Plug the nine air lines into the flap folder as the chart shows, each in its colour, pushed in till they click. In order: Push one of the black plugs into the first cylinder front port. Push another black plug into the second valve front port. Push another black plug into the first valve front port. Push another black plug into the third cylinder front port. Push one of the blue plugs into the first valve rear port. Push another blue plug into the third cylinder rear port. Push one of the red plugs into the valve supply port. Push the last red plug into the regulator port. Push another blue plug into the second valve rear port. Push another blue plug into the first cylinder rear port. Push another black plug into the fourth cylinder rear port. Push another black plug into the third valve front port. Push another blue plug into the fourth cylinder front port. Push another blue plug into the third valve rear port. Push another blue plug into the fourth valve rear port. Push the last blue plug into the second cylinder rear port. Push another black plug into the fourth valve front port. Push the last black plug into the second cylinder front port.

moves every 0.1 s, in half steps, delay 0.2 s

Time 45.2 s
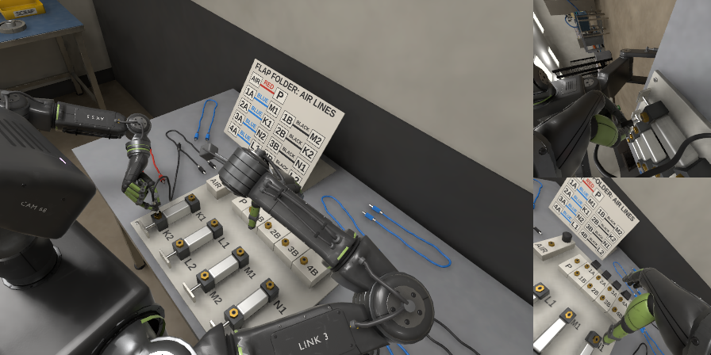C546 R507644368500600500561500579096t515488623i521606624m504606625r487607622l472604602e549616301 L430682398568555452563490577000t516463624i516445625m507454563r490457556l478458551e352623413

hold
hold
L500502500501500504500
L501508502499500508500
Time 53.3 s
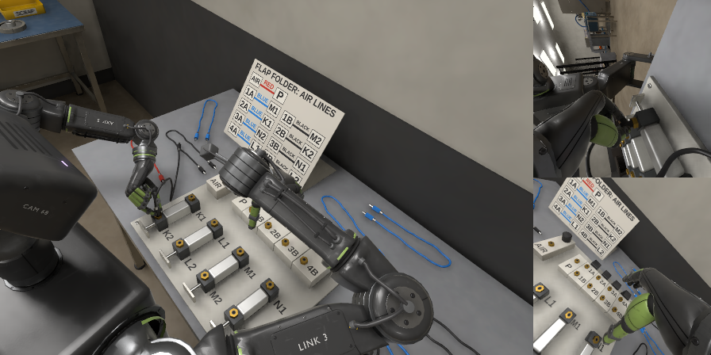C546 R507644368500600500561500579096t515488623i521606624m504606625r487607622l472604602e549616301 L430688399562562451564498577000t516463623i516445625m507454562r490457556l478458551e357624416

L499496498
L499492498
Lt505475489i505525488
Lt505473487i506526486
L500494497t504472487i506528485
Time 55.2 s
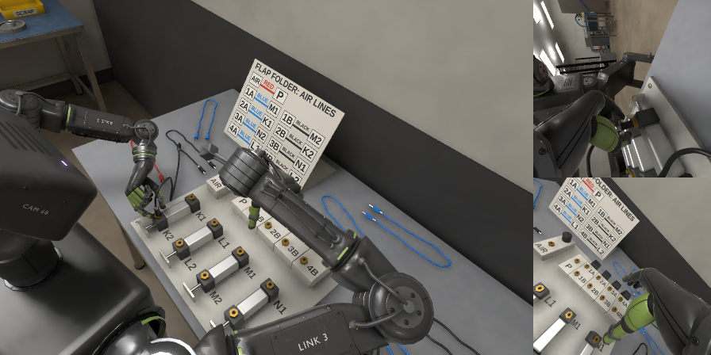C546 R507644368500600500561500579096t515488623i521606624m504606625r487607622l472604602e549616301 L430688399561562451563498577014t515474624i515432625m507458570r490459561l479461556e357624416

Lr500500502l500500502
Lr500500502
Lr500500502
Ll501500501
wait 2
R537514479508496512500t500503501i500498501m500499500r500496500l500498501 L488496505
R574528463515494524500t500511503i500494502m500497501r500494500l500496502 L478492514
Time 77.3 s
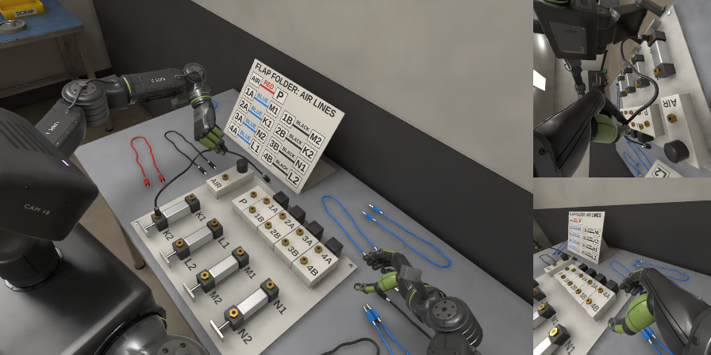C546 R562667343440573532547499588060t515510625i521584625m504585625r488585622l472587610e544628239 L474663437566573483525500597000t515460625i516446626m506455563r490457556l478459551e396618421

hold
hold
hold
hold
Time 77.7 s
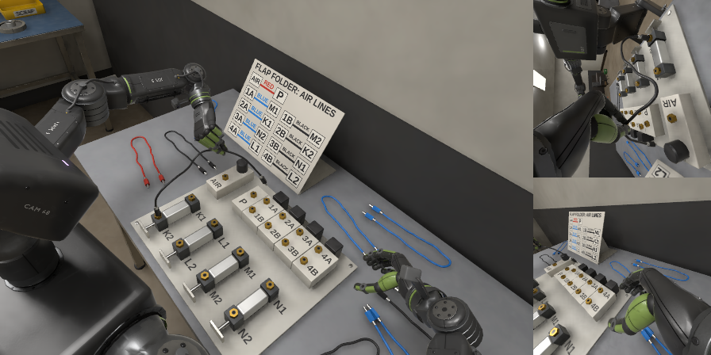C546 R562667343440573532547499588060t515510625i521584625m504585625r488585622l472587610e544628239 L474663437566573483525500597000t515460625i516446626m506455563r490457556l478459551e396618421

L485466497500490500500
L475438495500478500500
L465436496502472499500
L462452496502470499500
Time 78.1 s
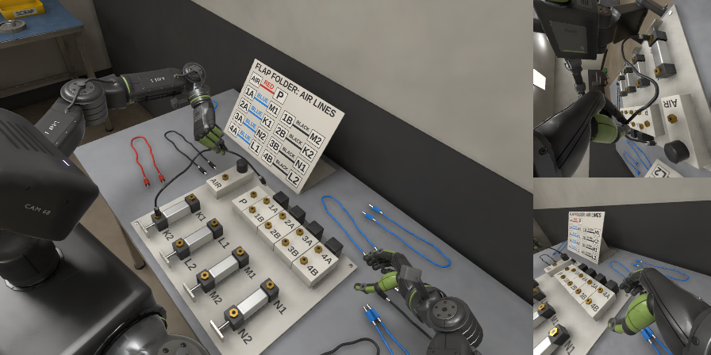C546 R562667343440573532547499588060t515510625i521584625m504585625r488585622l472587610e544628239 L473661437566573485522500598000t515460625i516446626m506455563r490457556l478459551e393617421

L462472499500468500500
L460490500499468498500
L459500501499466498500
L459498501500466500500
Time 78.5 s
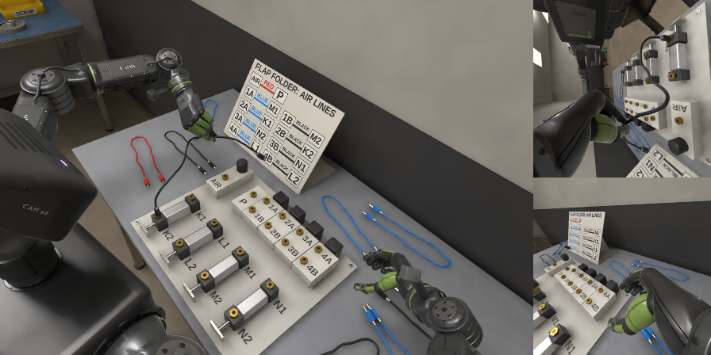C546 R561666343440573532547499588060t515510625i521584625m504585625r488585622l472587610e544628239 L466651437568573501499499600000t515460625i516446626m506455563r490457556l478459551e375611420

L457498500500466500500
L459498498499466498500
L459498498499466498500
L460496500500466500500
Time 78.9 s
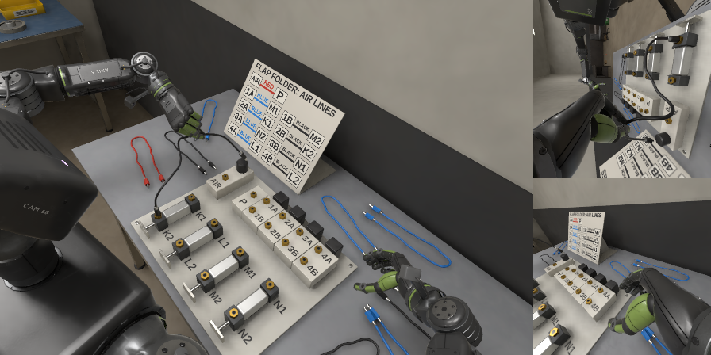C546 R562667343440573532547499588060t515510625i521584625m504585625r488585622l472587610e544628239 L458651438566573519473499596000t515460625i516446626m506455563r490457556l478459551e359612416

L460498500500466500500
L462498499500466500500
L460498500500466500500
L460500500500466500500
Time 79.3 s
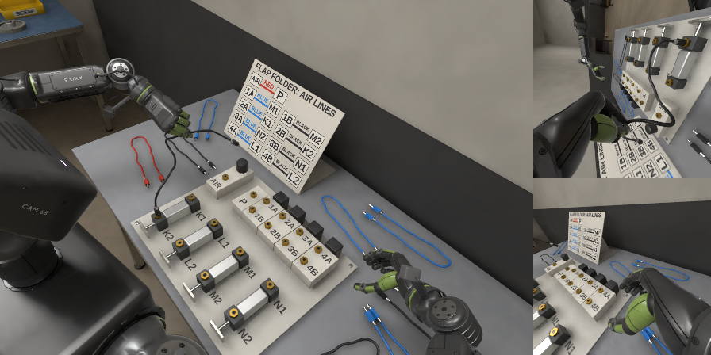C546 R561667343440573532547499588060t515510625i521584625m504585625r488585622l472587610e544628239 L449651439559573535449500586000t515460625i516446626m506455563r490457556l478459551e345613409

L463506497500466500500
L468514496500466500500
L469526495500466500500
L472536492502466499500
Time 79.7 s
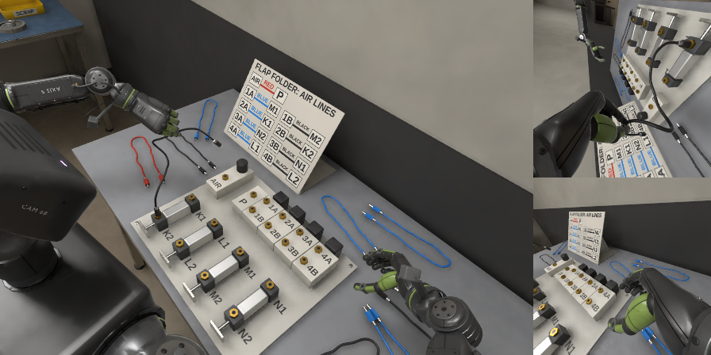C546 R561667343440573532547499588060t515510625i521584625m504585625r488585622l472587610e544628239 L440652440548573549429500570000t515460625i516446626m506455563r490457556l478459551e335617402

L474542491502466499500
L474542491500466500500
L474542491500466500500
L475542492500464500500
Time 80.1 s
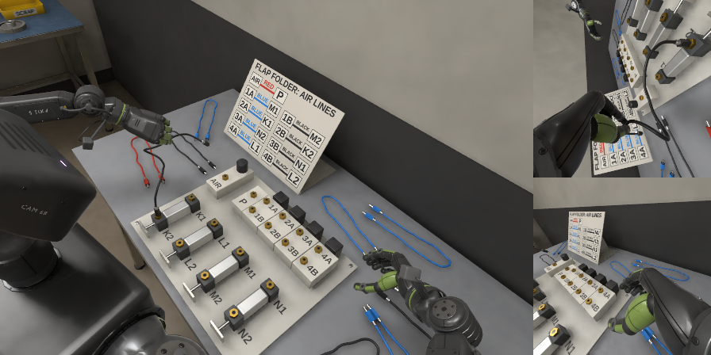C546 R561667343440573532547499588060t515510625i521584625m504585625r488585622l472587610e545628240 L434659439534573560413500550000t515460625i516446626m506455563r490457556l478459551e329621396

L476542494500464500500
L479538494500468500500
L486522496502480499500
L493506498
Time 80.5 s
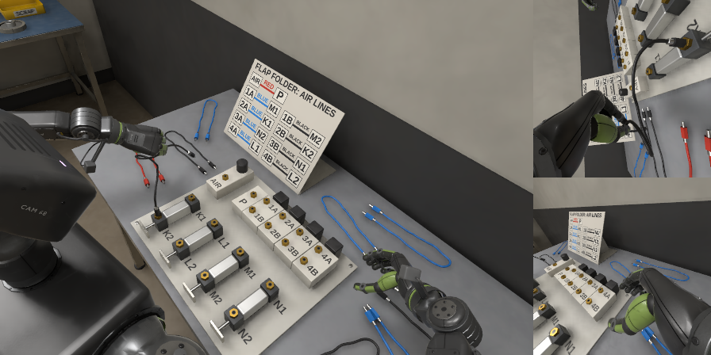C546 R561667343440573532547499588060t515510625i521584625m504585625r488585622l472587610e545628240 L428669438517573566403500525000t515460625i516446626m506455563r490457556l478459551e325623392

L497500500
hold
hold
hold
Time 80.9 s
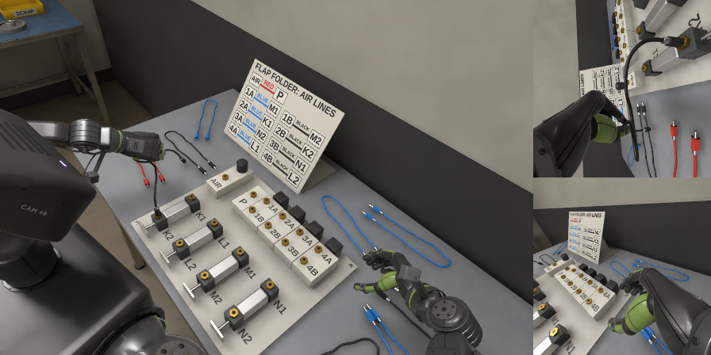C546 R561667343440573532547499588060t515510625i521584625m504585625r488585622l472587610e544628240 L426672437511573568401500517000t515460625i516446626m506455563r490457556l478459551e325624392

hold
hold
hold
hold
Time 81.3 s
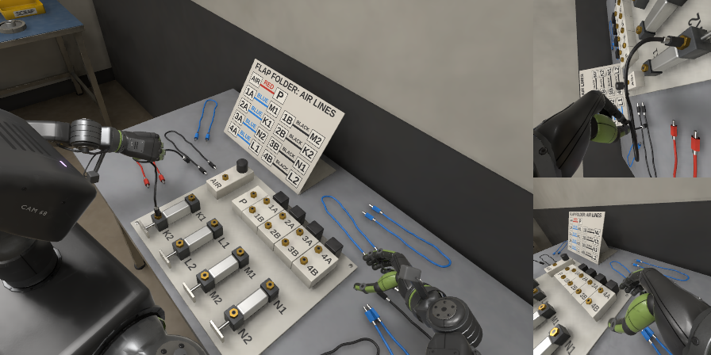C546 R561667343440573532547499588060t515510625i521584625m504585625r488585622l472587610e544628240 L426672437511573568401500517000t515460625i516446626m506455563r490457556l478459551e325624392

hold
hold
hold
hold
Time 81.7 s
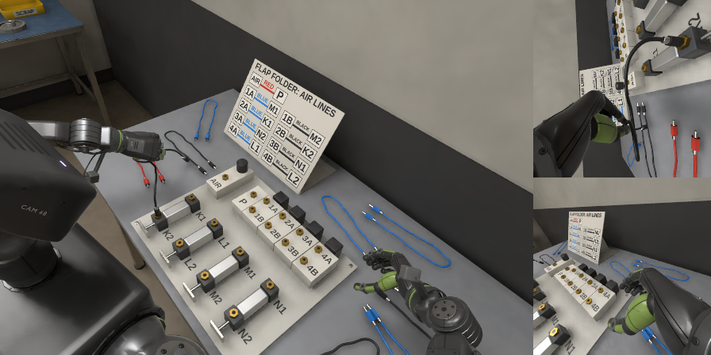C546 R561667343440573532547499588060t515510625i521584625m504585625r488585622l472587610e544628240 L426672437511573568401500517000t515460625i516446626m506455563r490457556l478459551e325624392

hold
hold
hold
hold
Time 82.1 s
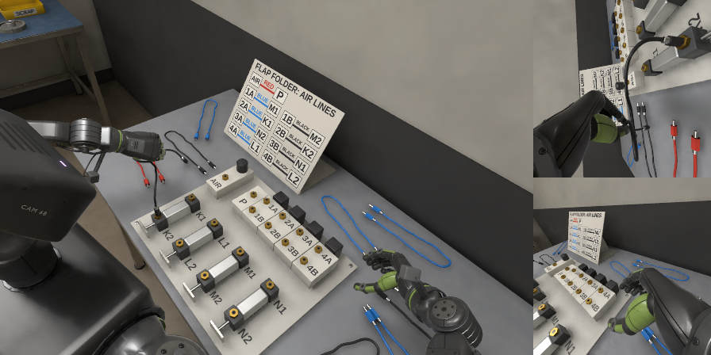C546 R561667343440573532547499588060t515510625i521584625m504585625r488585622l472587610e544628240 L426672437511573568401500517000t515460625i516446626m506455563r490457556l478459551e325624392

hold
hold
hold
hold
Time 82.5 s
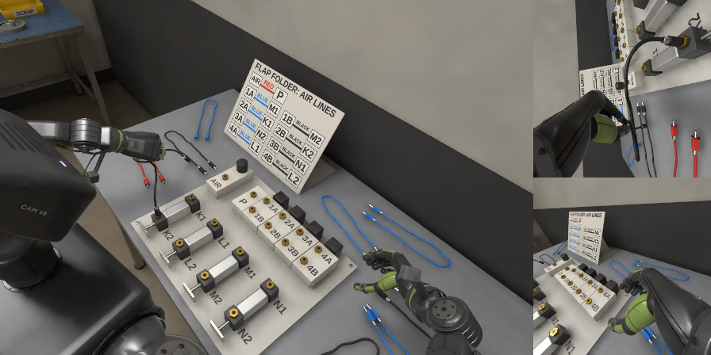C546 R561667343440573532547499588060t515510625i521584625m504585625r488585622l472587610e544628240 L426672437511573568401500517000t515460625i516446626m506455563r490457556l478459551e325624392

hold
hold
hold
hold
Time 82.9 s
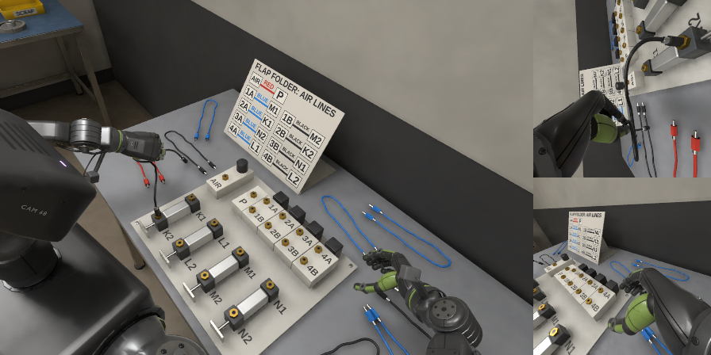C546 R561667343440573532547499588060t515510625i521584625m504585625r488585622l472587610e544628240 L426672437511573568401500517000t515460625i516446626m506455563r490457556l478459551e325624392

hold
hold
hold
hold
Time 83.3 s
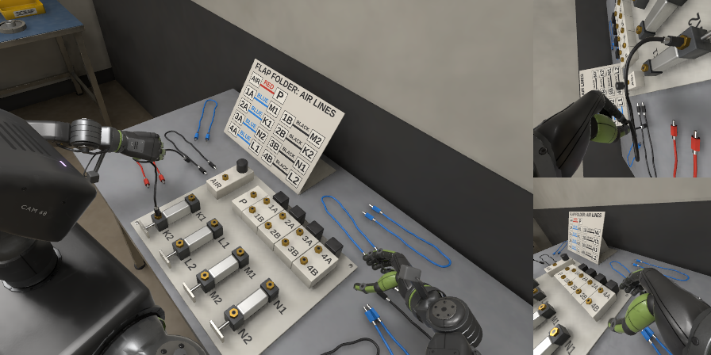C546 R561667343440573532547499588060t515510625i521584625m504585625r488585622l472587610e544628240 L426672437511573568401500517000t515460625i516446626m506455563r490457556l478459551e325624392

hold
hold
hold
hold
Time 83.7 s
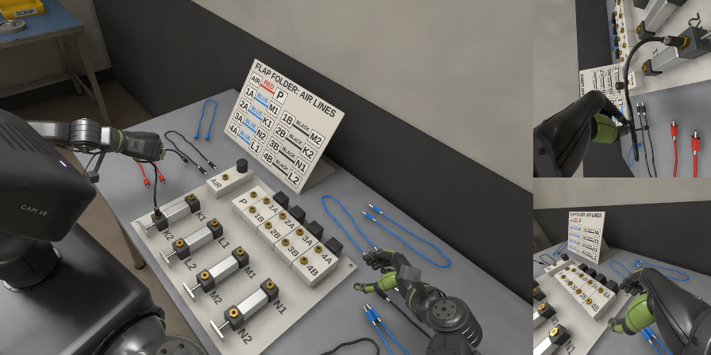C546 R561667343440573532547499588060t515510625i521584625m504585625r488585622l472587610e544628240 L426672437511573568401500517000t515460625i516446626m506455563r490457556l478459551e325624392

hold
hold
hold
hold
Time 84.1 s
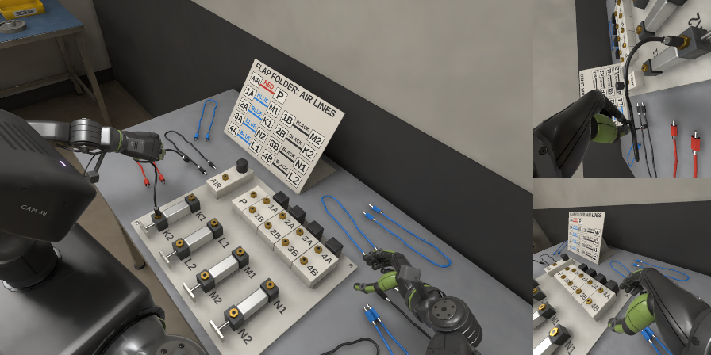C546 R561667343440573532547499588060t515510625i521584625m504585625r488585622l472587610e544628240 L426672437511573568401500517000t515460625i516446626m506455563r490457556l478459551e325624392

L492516488497502500500
L485534479497506500500
L482540476497506500500
L482538476497506500500
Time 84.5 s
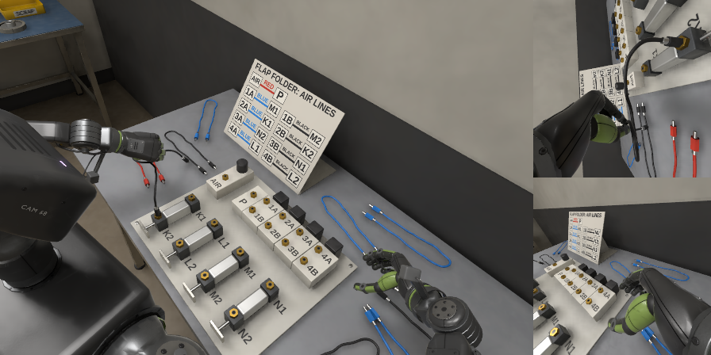C546 R561667343440573532547499588060t515510625i521584625m504585625r488585622l472587610e544628240 L426674436512573567401500517000t515460625i516446626m506455563r490457556l478459551e325624391

L483538477496508501500
L483540477496508501500
L483540477497506500500
L485536479497506500500t502487496i503515495
